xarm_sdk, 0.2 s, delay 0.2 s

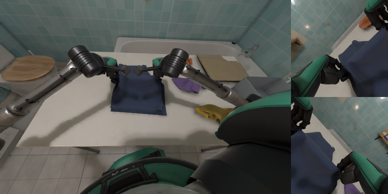R 446 -220 111, 12 -13 -98, 97 -17 14, 0, tips 15 41 123, 22 54 126, 4 53 128, -13 47 122, -27 49 109. L 509 -16 109, 15 4 -99, -89 44 -12, 0, tips 28 -52 120, 26 -66 126, 6 -42 121, -12 -51 121, -28 -52 109. Base. Head -20 49. Camera 132 -27 468, 51 -23 -83, -34 -94 5
right.set_servo_cartesian([445.6, -219.6, 111.1, 171.8, 6.2, 79.1])
right.set_gripper_position(0)
right.move_thumb(14.6, 40.5, 123.0)
right.move_index(21.9, 53.9, 126.3)
right.move_middle(4.1, 52.5, 127.5)
right.move_ring(-12.8, 47.4, 121.9)
right.move_little(-27.3, 49.3, 109.3)
left.set_servo_cartesian([509.0, -16.0, 109.1, -172.9, 5.8, -115.7])
left.set_gripper_position(0)
left.move_thumb(27.6, -51.6, 119.7)
left.move_index(25.6, -65.5, 126.2)
left.move_middle(5.7, -41.9, 121.2)
left.move_ring(-12.2, -50.8, 121.1)
left.move_little(-27.8, -52.3, 109.2)
base.move(0.0, 0.0, 0.0)
head.move(-20.2, 48.8)

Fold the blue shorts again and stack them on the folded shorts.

right.set_servo_cartesian([455.0, -222.7, 123.6, 169.5, 6.3, 78.8])
right.move_thumb(20.7, 79.1, 99.9)
right.move_index(18.6, 27.8, 113.0)
right.move_middle(5.1, 35.0, 117.7)
right.move_ring(-12.7, 48.0, 121.9)
right.move_little(-27.1, 48.8, 109.3)
left.set_servo_cartesian([518.0, -19.2, 121.5, -170.7, 6.0, -115.5])
left.move_thumb(21.1, -79.5, 100.6)
left.move_index(19.8, -39.4, 115.8)
left.move_middle(5.0, -38.9, 119.3)
left.move_ring(-12.2, -50.7, 121.1)
left.move_little(-27.7, -52.2, 109.3)
base.move(-0.1, -0.1, 0.0)
